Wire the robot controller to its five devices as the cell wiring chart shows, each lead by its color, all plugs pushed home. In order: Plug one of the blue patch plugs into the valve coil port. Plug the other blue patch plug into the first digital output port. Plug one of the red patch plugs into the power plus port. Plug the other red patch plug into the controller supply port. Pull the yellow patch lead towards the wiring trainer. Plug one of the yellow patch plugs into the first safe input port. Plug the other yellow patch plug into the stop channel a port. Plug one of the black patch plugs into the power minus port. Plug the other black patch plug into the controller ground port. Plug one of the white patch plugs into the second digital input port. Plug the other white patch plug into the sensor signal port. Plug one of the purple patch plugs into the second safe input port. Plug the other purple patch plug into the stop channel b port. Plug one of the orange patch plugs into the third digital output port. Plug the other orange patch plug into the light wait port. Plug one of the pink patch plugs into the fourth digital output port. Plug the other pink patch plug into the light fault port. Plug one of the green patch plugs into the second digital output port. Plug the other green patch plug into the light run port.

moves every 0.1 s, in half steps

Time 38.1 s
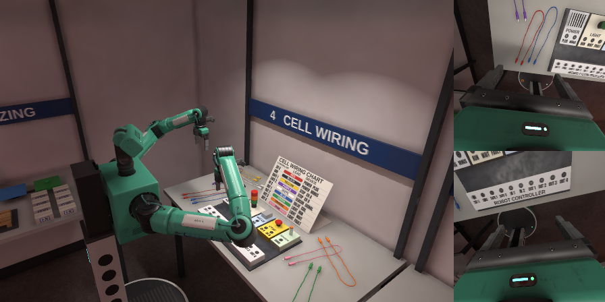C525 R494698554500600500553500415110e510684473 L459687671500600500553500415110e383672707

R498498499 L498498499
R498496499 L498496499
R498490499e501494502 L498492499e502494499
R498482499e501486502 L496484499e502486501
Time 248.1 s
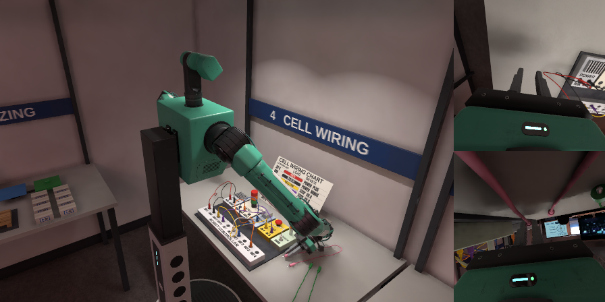C525 R569765529418551473531499405012e570682485 L482728704500600500555500417027e404623707

R487410498502500494500e518458437
R482402502503500481500
R478406504504502466500
R473416508505504453500
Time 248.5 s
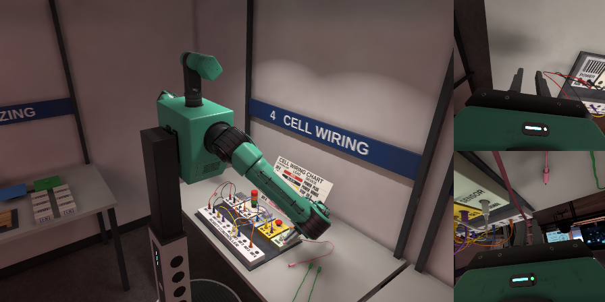C525 R565746530430566474531495405012e572671468 L482728704500600500555500417027e403623707

R471428511506504444500
R469444510509504436500
R468460508510504435500
R467474506512506436500
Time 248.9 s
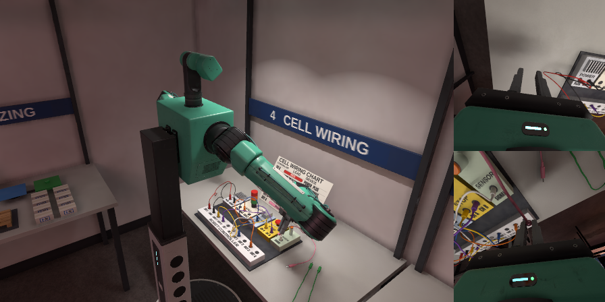C525 R558735532469593480523487404012e571660454 L482728704500600500555500417027e403623707

R464484507515506438500
R462492503515506442500
R462496499513506448500
R458500494515504452500
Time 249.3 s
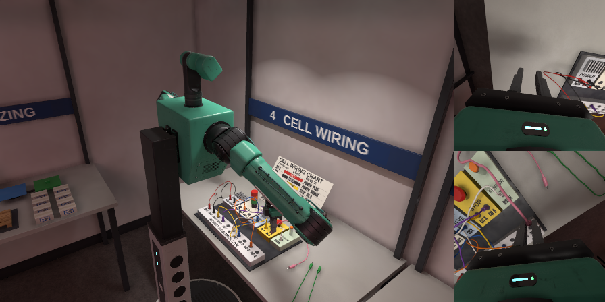C525 R550733533509599491514489402012e567661449 L482728704500600500555500417027e404623707

R456500487515504457500
R449502483514504458500
R446506480511504462500e462540496
R444510479512504465500
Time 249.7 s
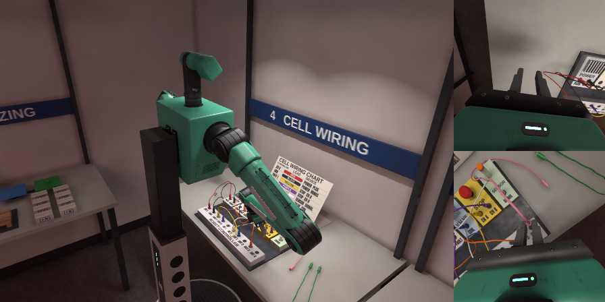C525 R540734530535594498509495401012e559668447 L482728704500600500555500417027e404623707

R447518481512502467500
R450538481508502477500
R456556480505502489500
R471564485502500497500e481522504
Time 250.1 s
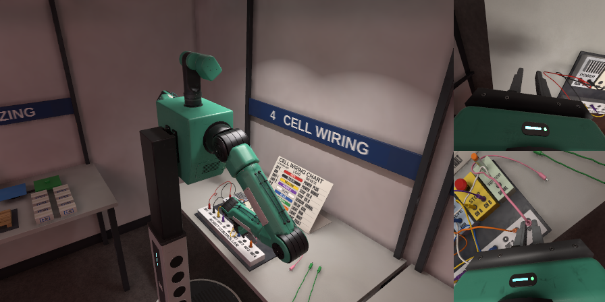C525 R528744526550586503506500400012e549676446 L482728704500600500555500417027e404623707

R490562493e493516510
R502542501
R505522503
R511512505
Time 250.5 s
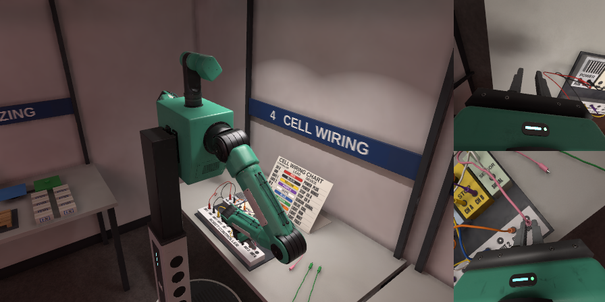C525 R528751526550586503507500400012e547679448 L482728704500600500555500417027e404623707

R516512508
R516510508
R511506505
R506502502
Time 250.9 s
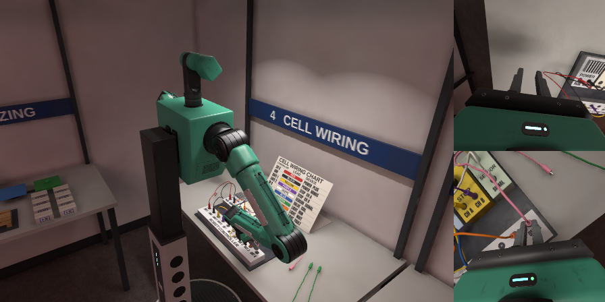C525 R532754528550586503507500400012e548679449 L482728704500600500555500417027e404623707

R502502501
hold
hold
hold
R498502499
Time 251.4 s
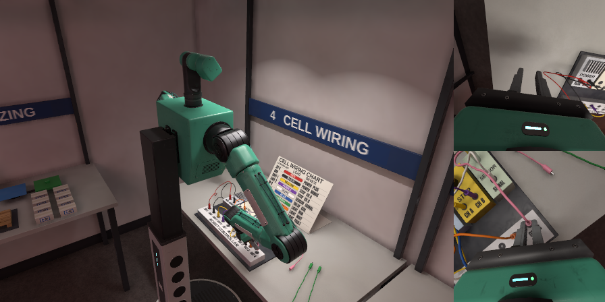C525 R532754528550586503507500400012e548680449 L482728704500600500555500417027e404623707

R500504500
R500506500
R498508499
R498510499
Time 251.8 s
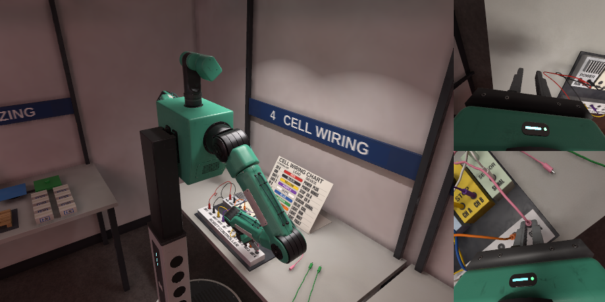C525 R532756529550586503507500400012e548680450 L482728704500600500555500417027e404623707

R498508499
R498504499
hold
hold
R498506499
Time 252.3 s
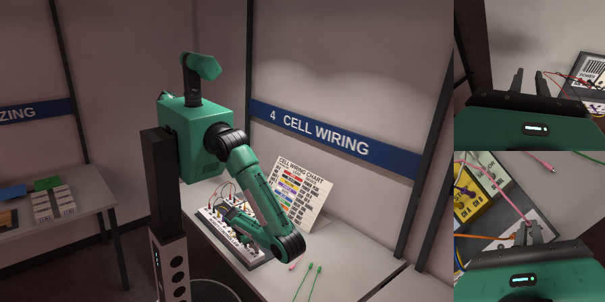C525 R532757529550586503507500400012e548681450 L482728704500600500555500417027e404623707

R498512499
R499514497
R499516497
R499518497
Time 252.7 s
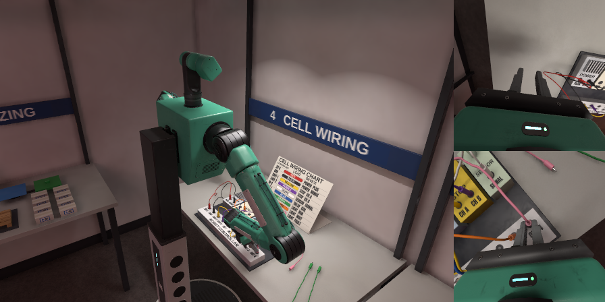C525 R532759529551586503507500400012e547681450 L482728704500600500555500417027e404623707

R499520497e504502508
hold
R499514497501500503514
R499508497501500503508
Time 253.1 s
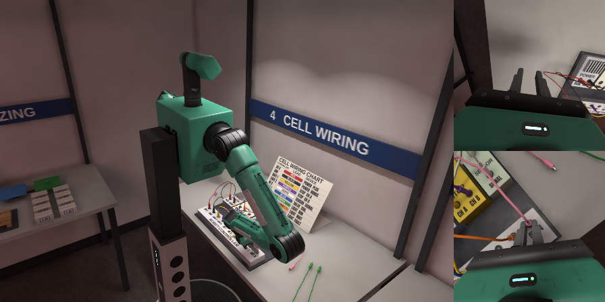C525 R532760529552586503507500400015e547682451 L482728704500600500555500417027e404623707

R501502496
hold
hold
R498498499
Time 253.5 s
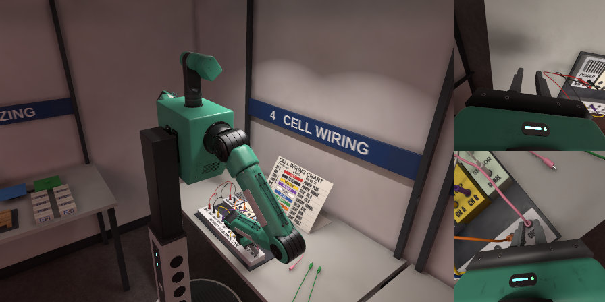C525 R532760528551586503507500400020e548681451 L482728704500600500555500417027e404623707

hold
hold
hold
R489482498
R479462498500500500507
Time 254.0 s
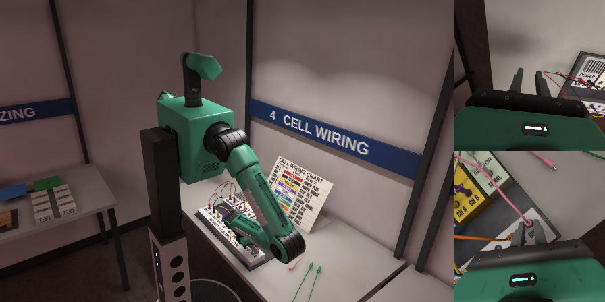C525 R531759529551586504507500400020e547681451 L482728704500600500555500417027e404623707

R469438496
R466422489499498502500e499492490
R499434466489496509500e526462476
R538454444480494518500e547426462
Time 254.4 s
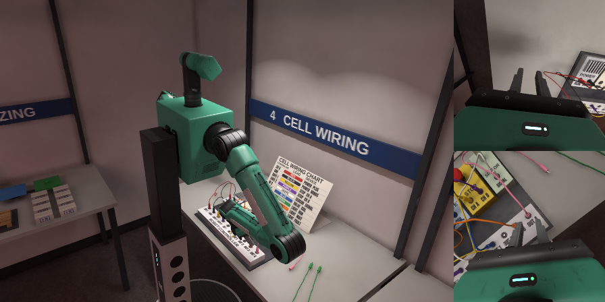C525 R527744526548588501508497400027e549678447 L482728704500600500555500417027e404623707

R559474434475490526500e557406459
R564488437470488533500e556406468
R559488445471488536500e547414476
R555482450473488537500e539418481
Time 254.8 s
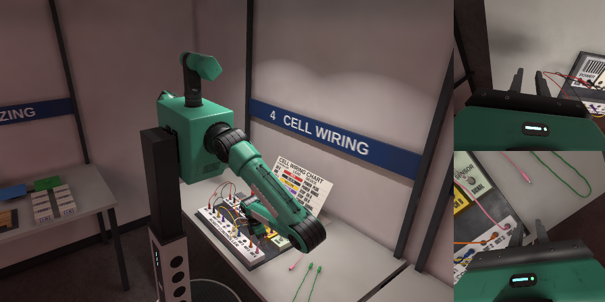C525 R538741514530595488518482403027e560658440 L482728704500600500555500417027e404623707

R548482458474486538500
R542482463475486541500
R542482470474486545500
R543484479476486549500
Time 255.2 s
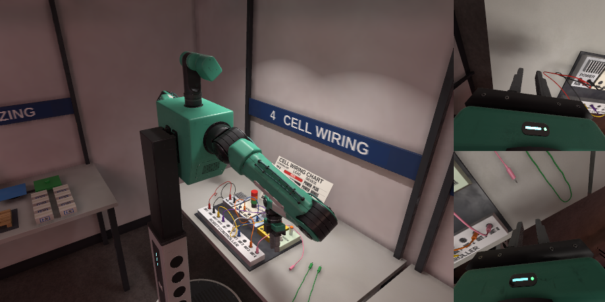C525 R550736505499595469537472412027e565646438 L482728704500600500555500417027e404623707

R548488489478484555500
R553496504477484559500
R561514524481486560500
R566532542484488559500
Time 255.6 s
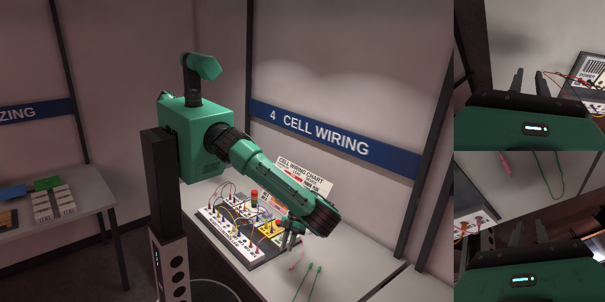C525 R562736505465581453558480421027e572651448 L482728704500600500555500417027e404623707

R566550552489490553500
R559560552493492543500e529568618
R545564545495494533500e527550617
R533558537496496524500e518538602
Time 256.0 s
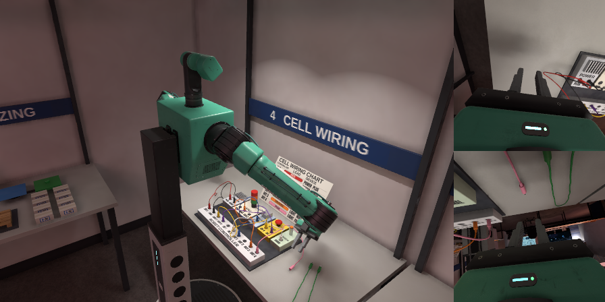C525 R576748516442561446566497425027e579665472 L483728704500600500555500417027e403623707

R520556523e505534575
R510554514499498502500e495530554
R501542503
R495528497
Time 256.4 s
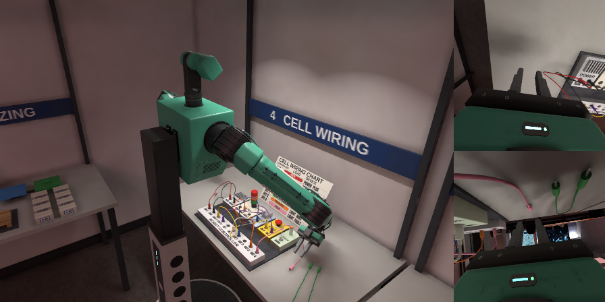C525 R579760521439557445567500426027e579672485 L482728704500600500555500417027e403623707

R494514494
hold
R499500497
hold
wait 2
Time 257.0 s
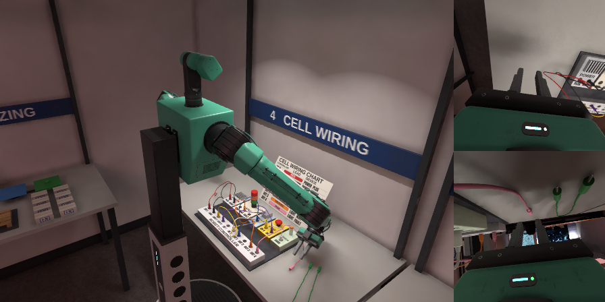C525 R578762520440557445567500426027e578672485 L482728704500600500555500417027e403623707

R487504484502498501500
R472512469502496501500
R469522464500496500500
R472530469500496500500
